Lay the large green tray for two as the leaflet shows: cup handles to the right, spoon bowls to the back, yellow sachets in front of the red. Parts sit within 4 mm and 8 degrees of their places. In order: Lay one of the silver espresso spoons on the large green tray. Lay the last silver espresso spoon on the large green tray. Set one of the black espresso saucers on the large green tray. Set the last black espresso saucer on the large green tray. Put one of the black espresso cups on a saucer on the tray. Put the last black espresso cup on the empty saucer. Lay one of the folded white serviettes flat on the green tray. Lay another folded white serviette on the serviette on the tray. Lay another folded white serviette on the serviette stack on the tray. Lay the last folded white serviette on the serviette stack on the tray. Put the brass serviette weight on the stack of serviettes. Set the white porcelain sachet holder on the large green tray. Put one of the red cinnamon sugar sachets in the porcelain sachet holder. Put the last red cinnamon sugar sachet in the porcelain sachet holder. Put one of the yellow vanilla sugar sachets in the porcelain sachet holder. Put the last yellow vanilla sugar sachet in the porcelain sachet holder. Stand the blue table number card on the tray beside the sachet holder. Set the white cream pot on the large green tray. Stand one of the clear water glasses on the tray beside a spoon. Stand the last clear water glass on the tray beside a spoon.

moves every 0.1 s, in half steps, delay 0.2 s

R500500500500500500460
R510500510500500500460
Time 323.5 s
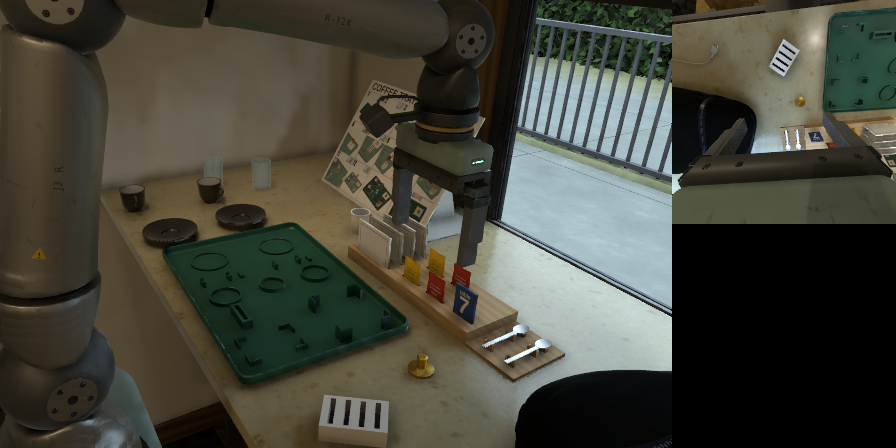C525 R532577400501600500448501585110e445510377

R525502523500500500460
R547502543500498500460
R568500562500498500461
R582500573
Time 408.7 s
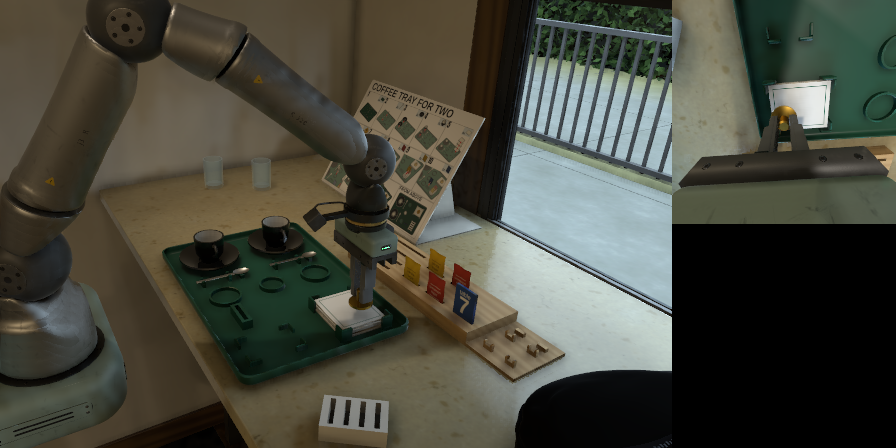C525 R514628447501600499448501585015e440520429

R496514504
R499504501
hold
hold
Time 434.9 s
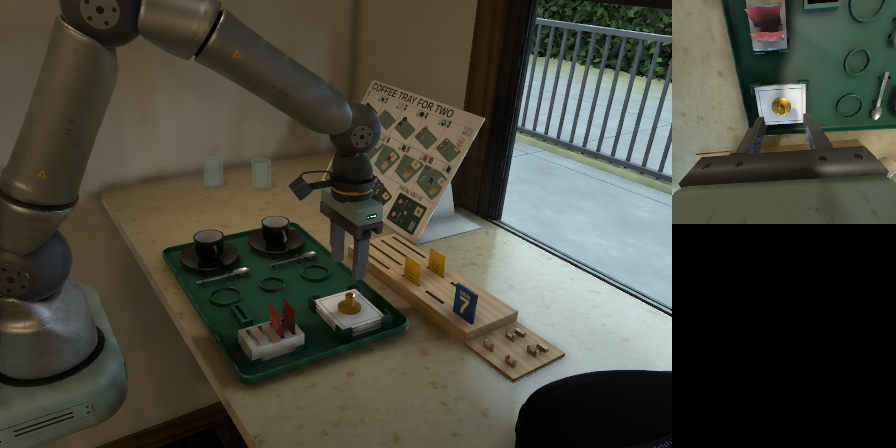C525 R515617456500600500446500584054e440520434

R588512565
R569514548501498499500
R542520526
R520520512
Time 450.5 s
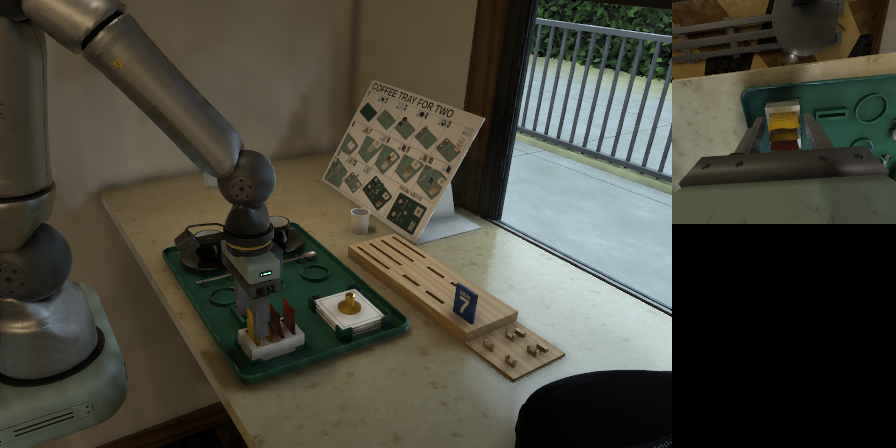C525 R473628427501600500449500586052e406509428

R500496500
R500484500
R499470499
R499468499
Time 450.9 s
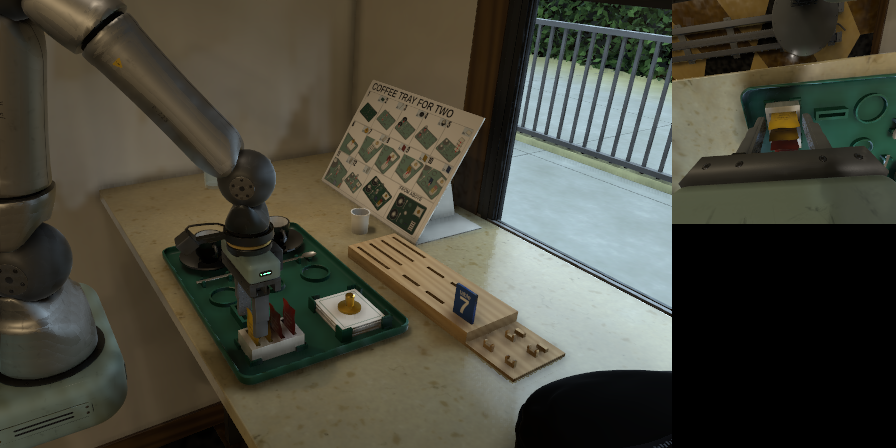C525 R473628427501600500449500586052e406509428

R499474501
R500484503
hold
hold
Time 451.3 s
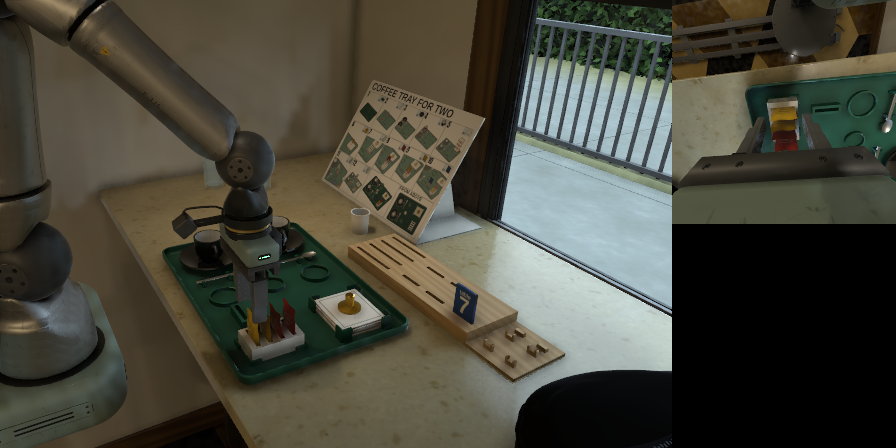C525 R473621427501600500449500586052e400508428

hold
R518486502500508500500
R541472505500518500500
R573472515501536501500
R603478523500552500472
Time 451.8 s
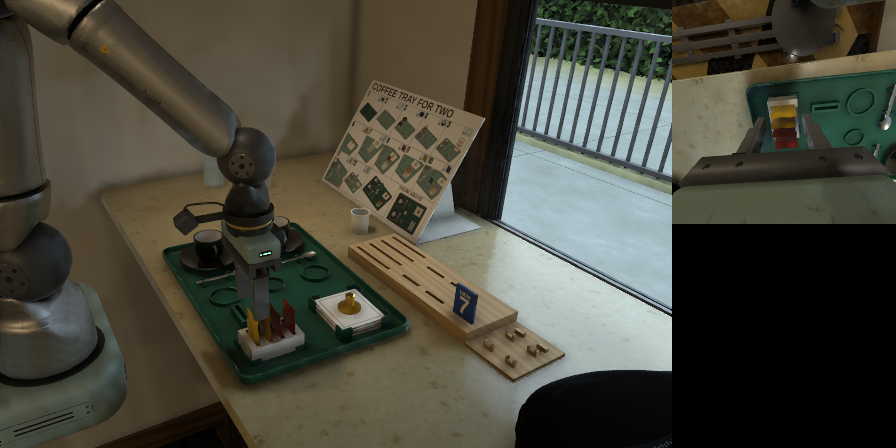C525 R476619427501600500453500588052e402509428

R620488526499560501500
R621494527500564500500
R624500530501566499500e603534509
R624502530500564500500
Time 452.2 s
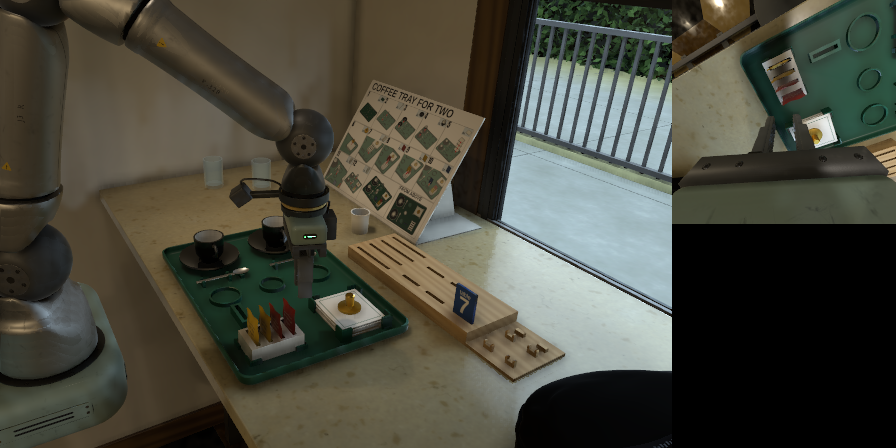C525 R496615431500600500485500599024e417511429

R625502529500564500500
R625502532499564499500
R625504532499566499500
R625508532500564497500
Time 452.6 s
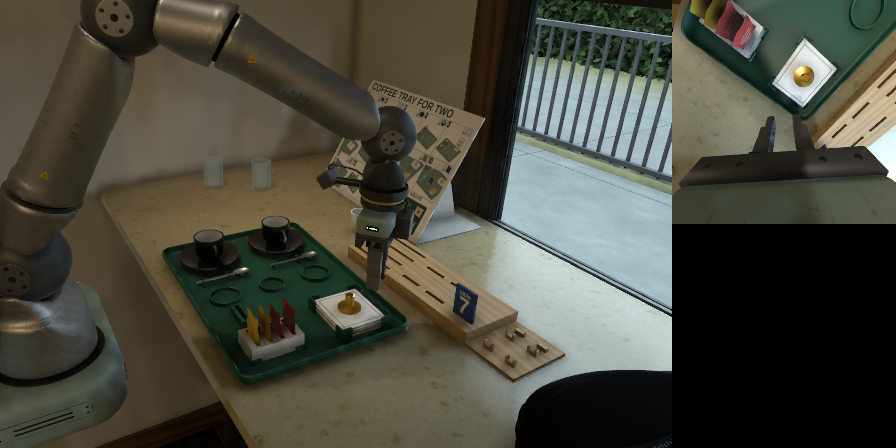C525 R527614439499600500541501591024e446524434

R611510526500556497500
R589512520501546499500
R558518511501530499500
R531520506500516497500
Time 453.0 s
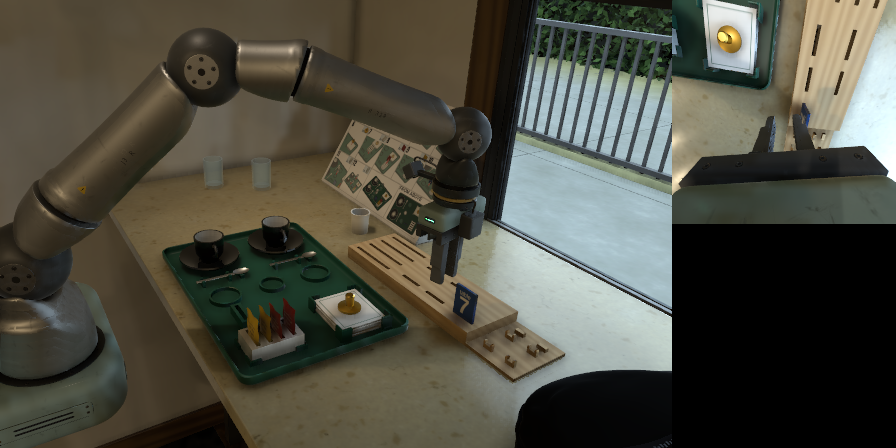C525 R550616445499600499574501567024e462538439

R511512503
hold
hold
hold
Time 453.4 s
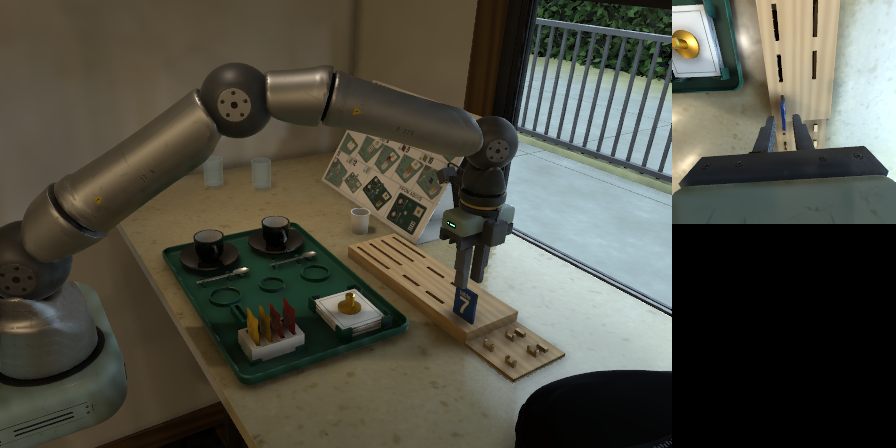C525 R558619447500600500583500555024e469547441

R499506499
R500514497
R500526497
R499536499
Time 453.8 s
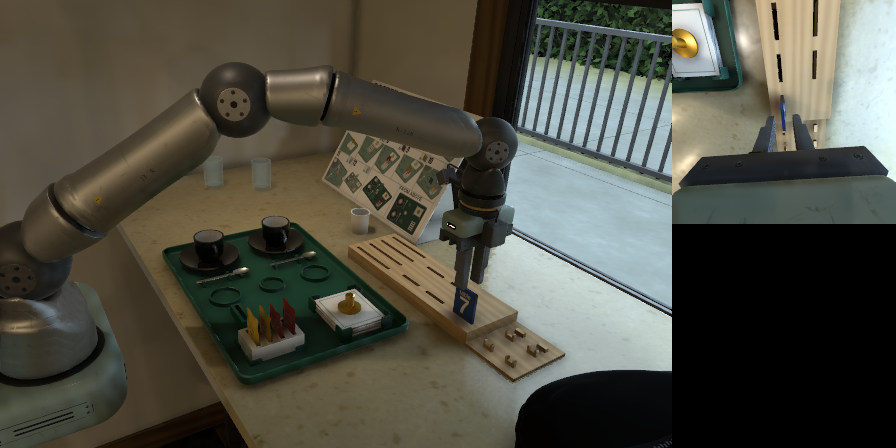C525 R558620446500600500583500555024e469547441

R497528500
R500514500499500501476
hold
hold
